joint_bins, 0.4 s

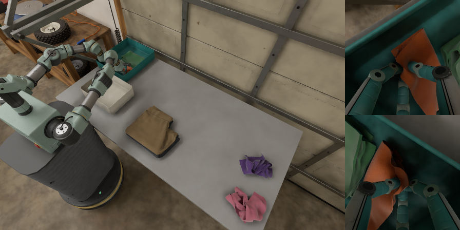R joints 94 -7 -117 33 -98 72 29, 730 4 847, 37 2 -93, -92 13 -37, 1, tips 0 -13 145, 3 4 144, -7 4 144. L joints 97 13 -119 43 -91 65 3, 753 172 848, 37 -5 -93, 92 -12 37, 2, tips 0 18 146, 5 -1 147, -4 0 147. Torso joints 270. Base. Camera -103 -914 1959, 49 28 -83, 49 -87 0

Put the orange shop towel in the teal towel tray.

128 129 128 129 129 130 127 0 128 128 128 128 128 128 128 128 128 128 128 128 128 129 131 126 9 128 128 128 128 128 128 128 128 128 128 128 128 128
